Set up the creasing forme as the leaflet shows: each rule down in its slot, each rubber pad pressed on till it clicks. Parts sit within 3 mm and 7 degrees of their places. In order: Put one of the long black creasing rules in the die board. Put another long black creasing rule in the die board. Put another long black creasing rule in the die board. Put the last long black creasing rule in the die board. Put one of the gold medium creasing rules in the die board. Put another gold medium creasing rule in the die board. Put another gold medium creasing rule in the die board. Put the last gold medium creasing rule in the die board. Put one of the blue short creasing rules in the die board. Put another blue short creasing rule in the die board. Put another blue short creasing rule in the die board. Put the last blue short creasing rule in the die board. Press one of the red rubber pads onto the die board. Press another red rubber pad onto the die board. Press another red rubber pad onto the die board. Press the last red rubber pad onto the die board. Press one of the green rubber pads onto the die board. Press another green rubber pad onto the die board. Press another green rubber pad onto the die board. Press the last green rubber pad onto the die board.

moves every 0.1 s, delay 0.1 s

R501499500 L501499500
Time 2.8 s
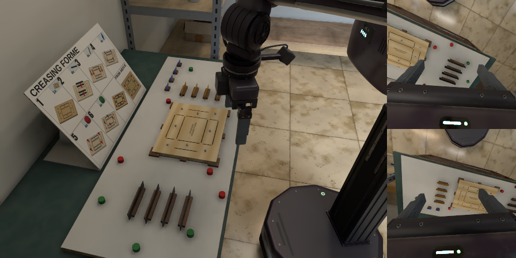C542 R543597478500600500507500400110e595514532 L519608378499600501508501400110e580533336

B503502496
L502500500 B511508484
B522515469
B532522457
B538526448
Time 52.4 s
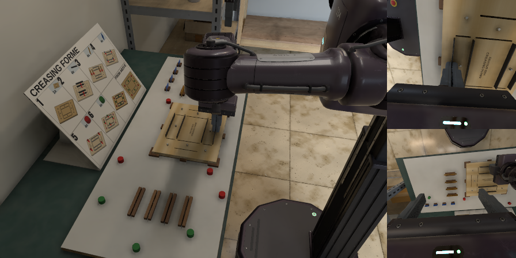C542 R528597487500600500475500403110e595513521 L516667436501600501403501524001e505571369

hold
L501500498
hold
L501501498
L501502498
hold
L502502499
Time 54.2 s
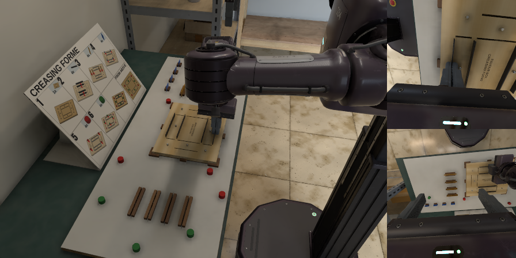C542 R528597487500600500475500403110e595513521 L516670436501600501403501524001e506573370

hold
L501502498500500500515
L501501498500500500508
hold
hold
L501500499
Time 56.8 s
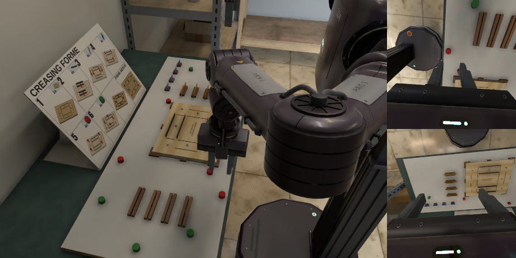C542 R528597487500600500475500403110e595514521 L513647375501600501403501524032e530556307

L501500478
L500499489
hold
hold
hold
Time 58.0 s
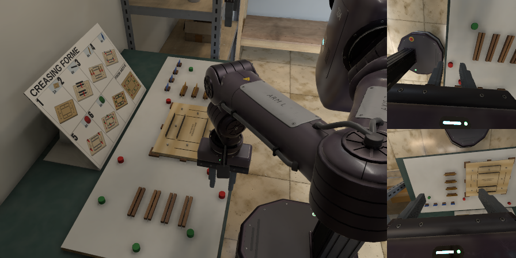C542 R528597487500600500475500403110e595513521 L513647365501600501403501524032e539559300

hold
R501499502
R501498506500501501500
R501497510500502502500
R501497513499502502500
R501496517499502503500e512501504
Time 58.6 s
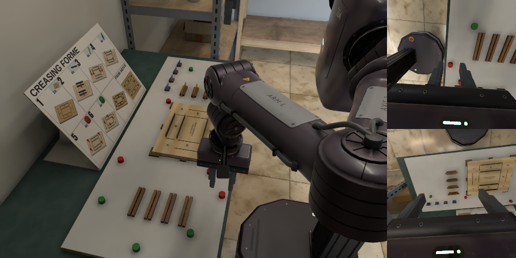C542 R528596490499600500474499404110e596514522 L513647365501600501403501524032e539559300

R502496520499502504500
R503496523499503504500e517504506
R503496525498504504500
R504496527498503505500e520507507
R505498528497503505500
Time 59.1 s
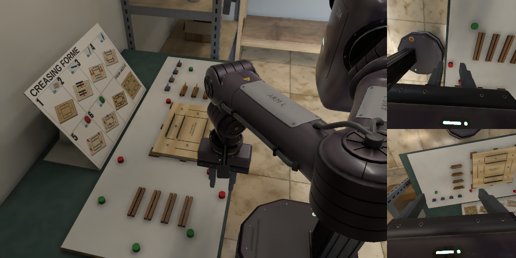C542 R529594502491600497468494405110e606517526 L513647365501600501403501524032e539559300

R507500527497503505500e522512509
R508502527496503505500e523513508
R509505525495502505500
R509508523495501506500e521521511
R508512520495500506500
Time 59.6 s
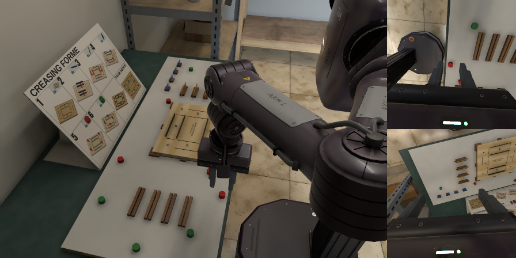C542 R532596517481597489465483408110e620526532 L513646365501600501403501524032e539559300

R507515515494498505500
R506518510494497505500e513528510
R504520504494496506500
R501523497493494506500e506533511
R499524492493491505500e499535512
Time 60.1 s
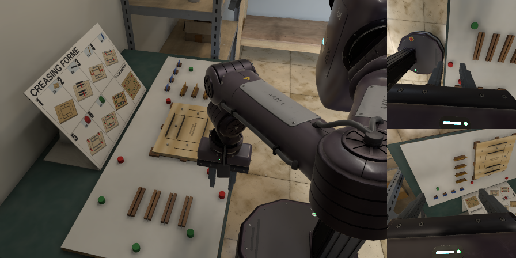C542 R535606523471592475474468409110e630541538 L513646365501600501403501524032e539559300

R496525486494489505500e494535511
R493526480495488505500e490536510
R491525474495486505500e484534509
R490523469496485505500
R489520465498483505500
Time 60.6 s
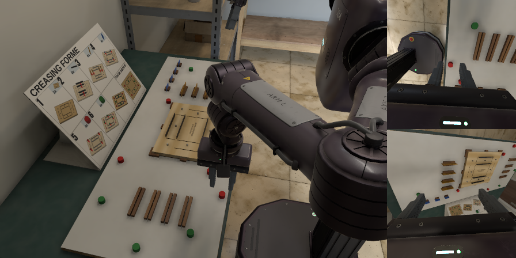C542 R530620513470586458499456410110e627560543 L513646365501600500403501524032e539560300

R490520463499481505500e472529507
R490517463500480506500e469521504 Le499497501
R491515463502480505500e468513503
R493514465504479505500e465508501
R496514467506478505500e464504500
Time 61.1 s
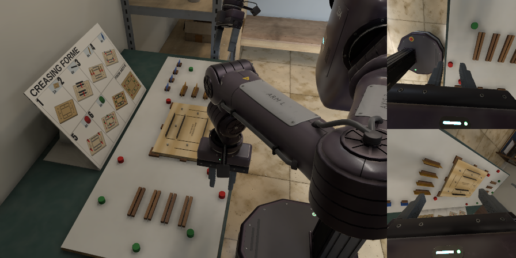C542 R523631493480584449536458417110e612572546 L513647365501600500403501524032e539559300

R498513470507479504500e464498498
R499512476508480504500e467495496
R500512482509480504500e468491495
R501512487510481504500e469488494 L501500500e499497501
R502510492510482503500e472485493
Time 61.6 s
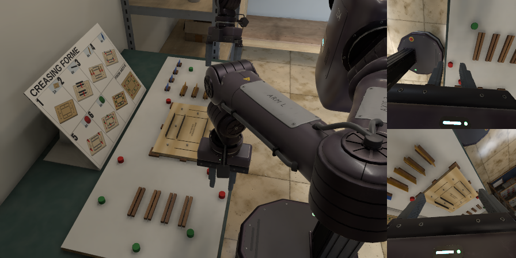C542 R521638479493590457570474434110e593570545 L513647365501600501403501524032e539560300

R502509497511483503500e474482491
R502509503511484503500e477481490
R502507506511485502500e480482491
R501505509511487502500e481481490
R500504512511489502500e484481490 Le499502500
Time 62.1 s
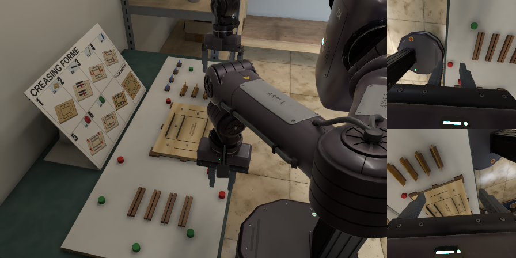C542 R522643480499597475589489455110e581561541 L513647365501600501403501524032e539558300

R500503513510490501500e487482491
R501502514510491501500e489485491
R500500514509493501500e491485492
R500500512507494501500
R500499511506495501500e494490494
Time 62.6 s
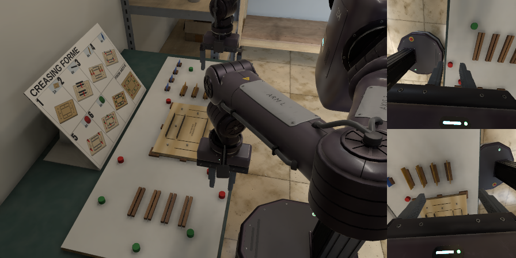C542 R521644487500600494595498470110e575551537 L513647365501600501403501524032e539559300

R501499509505496500500
R501499506503498500500
R501500503502499500500e497496497
hold
hold
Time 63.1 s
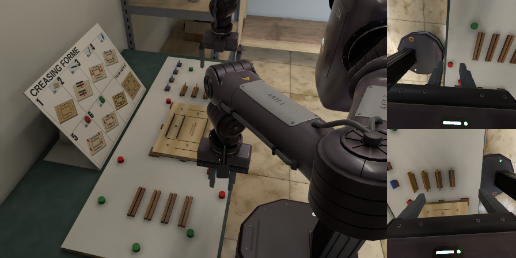C542 R521644490500600500597500475110e573548535 L513647365501600501403501524032e539559300

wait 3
R502499500
hold
hold
R501500500500500500460
R501503501500500500460
R501508501500500500460
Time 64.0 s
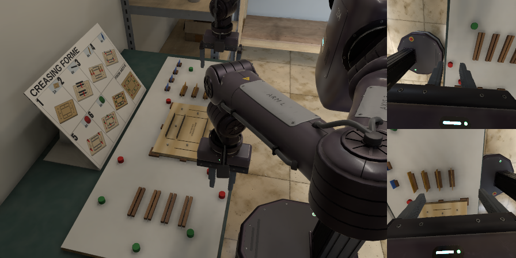C542 R521644490500600500597500475110e573547535 L513647365501600501403501524032e539559300

R501514500
R501518500
R502519500500500500460
R502518500500500501460
R502518500500500501460
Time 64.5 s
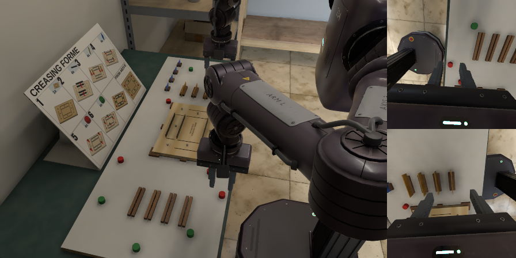C542 R521652490501600500597499475070e571551535 L513647365501600501403501524032e539559300

R502519501499500500460
R502519501500500500460e496516501
R501518500500500501463
R501515500
R501511500
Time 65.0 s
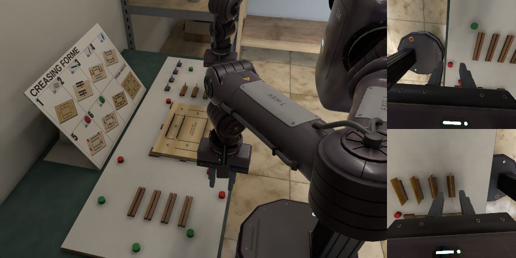C542 R522663490500600500597500475027e569558535 L513647365501600501403501524032e539559300

R501508500
R501506500e498508500
R502506500
R502506501e499509500
R501505500
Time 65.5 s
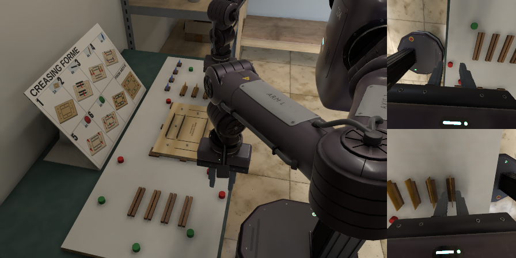C542 R522668490500600500597500475015e568562535 L513647365501600501403501524032e539559300

R501504500
R500503500
R501503500
hold
hold
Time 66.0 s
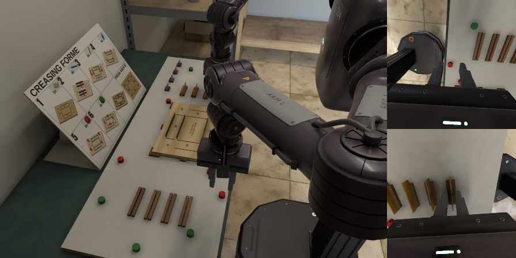C542 R522671490500600500597500475015e568564535 L513647365501600501403501524032e539559300

R501500500500500500485
hold
hold
hold
hold
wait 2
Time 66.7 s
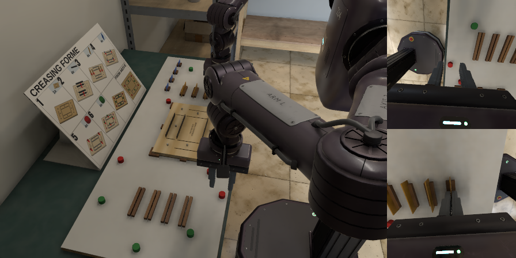C542 R522671490500600500597500475001e568564535 L513647365501600501403501524032e539559300

hold
R501494500
R501487500
R499482497500497500500
R497479492500494500500
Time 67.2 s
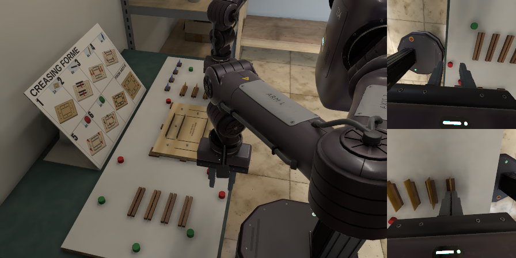C542 R522668490500600500597500476001e568563536 L513647365501600501403501524032e539559300

R494480483500490500500
R491484475500486500500
R490491472500484500500
R490497473500484500500
R490499474500483500500
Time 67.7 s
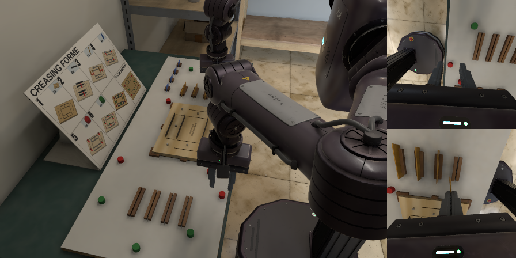C542 R517660479500600500600500500001e562559531 L513647365501600501403501524032e539559300

R490499475500483500500e478496478
R491499475500483500500
R492498475500484500500
R492498475500484501500
R491499477499483501500
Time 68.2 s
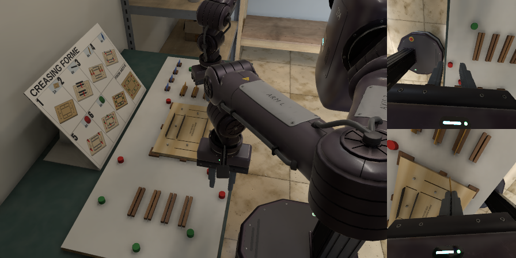C542 R510659464500600501595499532001e550557519 L513647365501600501403501524032e539559300

R491499477499483500500
R491499476500483500500
R490499476500483500500e486496474
R490499476500484500500
R490499476500484501500
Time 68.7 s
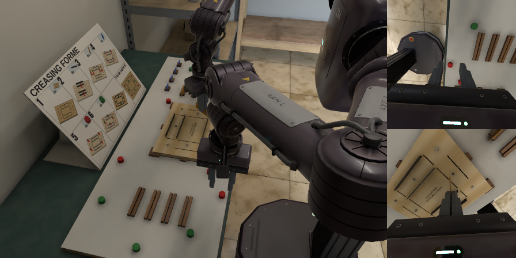C542 R504659450501600500579499561001e542556507 L513647365501600501403501524032e539559300

R491499475500483501500
R492499475500483500500
R491499475499484500500
R490500474499484501500
R490500474500483501500
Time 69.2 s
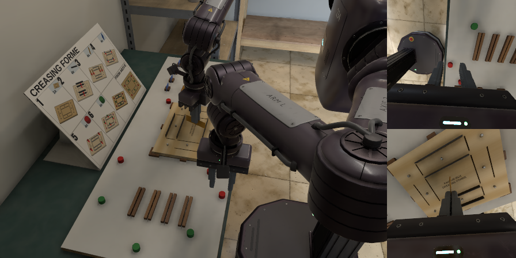C542 R498659436500600500556500583001e536556493 L513647365501600501403501524032e539559300

R489499473500483500500
R489499473500484500500
R491503476500488500500
R493507480500491501500
R496508485499494501500
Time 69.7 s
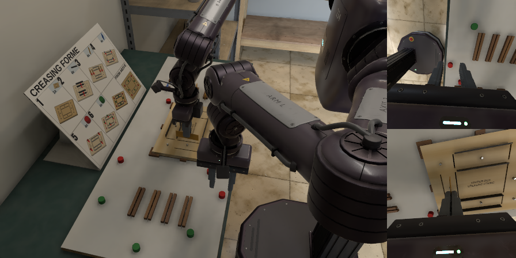C542 R492660421500600501530499595001e533557476 L513647365501600501403501524032e539559300

R498506489499497500500
R499505495500498500500
R501505499e500502492
R502505501
R501504501
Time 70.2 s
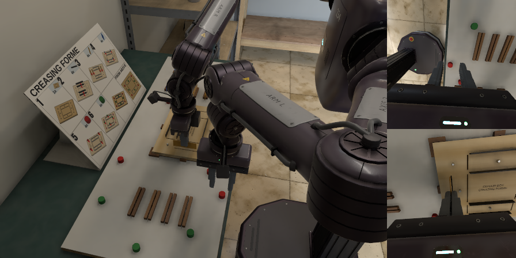C542 R490664417500600500525500597001e532560470 L513647365501600501403501524032e539559300

R501503501
R501502501
R501502501
hold
hold
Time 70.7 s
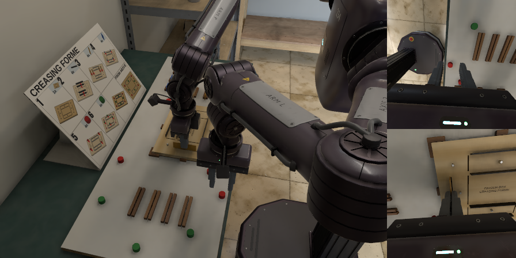C542 R490666417500600500525500597001e532561469 L513647365501600501403501524032e539559300

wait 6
R502499502
R503499503
R503500502
R503500502
hold
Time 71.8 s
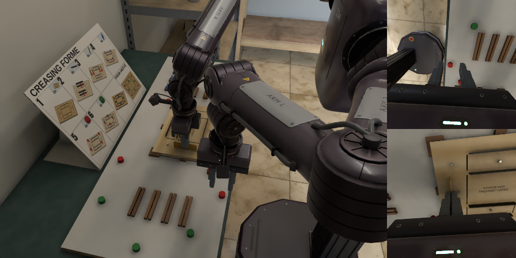C542 R491667417500600500525500597001e532561470 L513647365501600501403501524032e539559300

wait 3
R502499500
hold
hold
R501500500
R501501500
R501501501
R501501501
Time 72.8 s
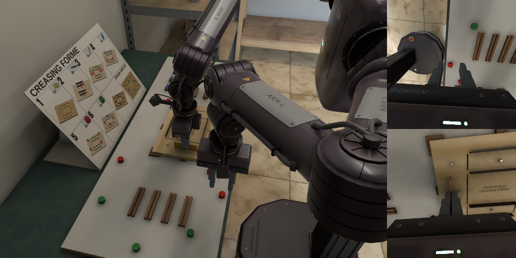C542 R491667417500600500525500597001e532561470 L513647365501600501403501524032e539559300

R502502501
R502502501
hold
hold
R502501501
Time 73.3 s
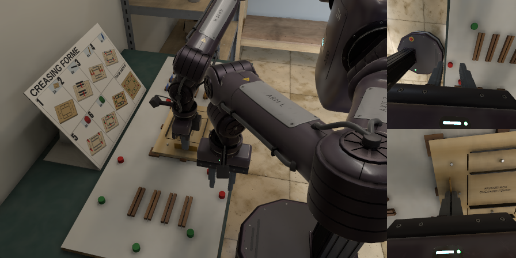C542 R491668417500600500525500597001e532562470 L513647365501600501403501524032e539559300

R502503501
R501504501
R501504501
R501504501e499510500
R501503501
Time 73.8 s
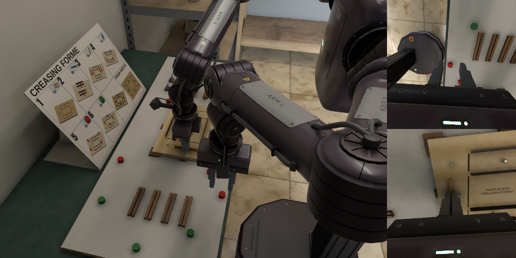C542 R491670417500600500525500597001e532563469 L513647365501600501403501524032e539559300

hold
hold
R501500501500500500514
R501499501500500500508
hold
R502499501
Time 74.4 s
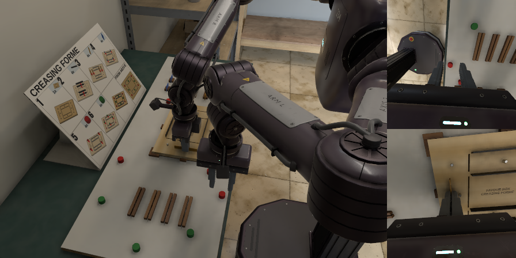C542 R491670417500600500525500597003e532565470 L513647365501600501403501524032e539559300

hold
hold
hold
hold
R501495500
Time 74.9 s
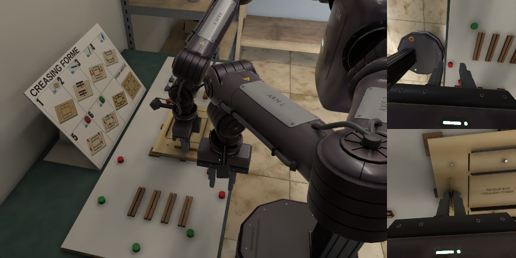C542 R491670417500600500525500597008e532565470 L513647365501600501403501524032e539559300

R501490501500500500507
R501486503500501500500
R502485505500503500500
R505485513500508500500
R507486522500513500500
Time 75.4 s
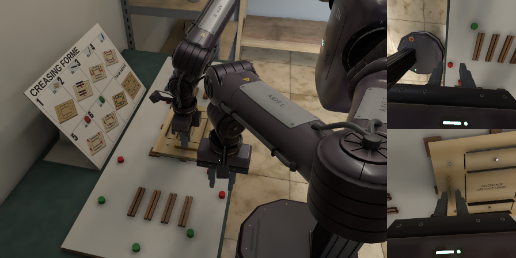C542 R491664419500600500528500596015e532562472 L513647365501600501403501524032e539559300

R508491527500516500500
R509496529500516500500
R509499528500516500500
R509499527500517500500
R508499526500517500500
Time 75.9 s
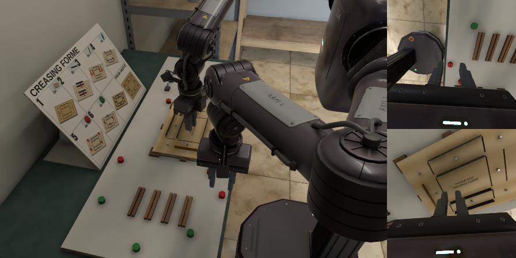C542 R495661434500600500556500583015e534560488 L513647365501600501403501524032e539559300

R507499525500516500500
R507500524500516500500
R507500525500516500500
R507500525500516500500
R508500524500516500500
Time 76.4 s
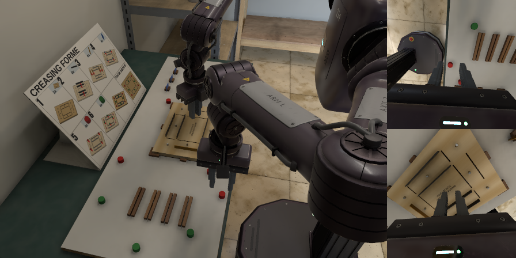C542 R499661447500600500579500561015e539561501 L513647365501600501403501524032e539559300

R508499524500517500500
R507499525500517500500
R506499527500516500500
R507499527500516500500
R508500527500516500500e512499517
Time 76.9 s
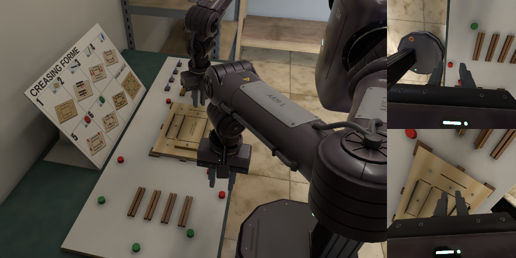C542 R502661461500600500595500532015e545563514 L513647365501600501403501524032e539559300

R508500527500516500500
R508500528500516500500
R509500529500517499500
R508499530500517500500
R507501530500516500500
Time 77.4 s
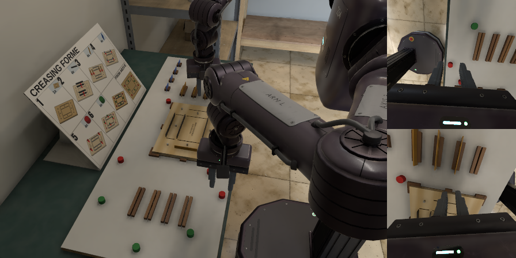C542 R507661477500600500600500500015e554563524 L513647365501600501403501524032e539558300

R508505530500514500500
R508509529500513500500
R507511524500510500500
R504510517500507500500
R503508509
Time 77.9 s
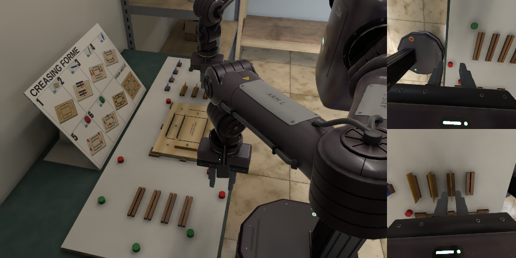C542 R510665492500600500597500477015e564566533 L513647365501600501403501524032e539558300

R502507502
R501507499
R501506499e495500496 Le498499502
R501505500
R500503500
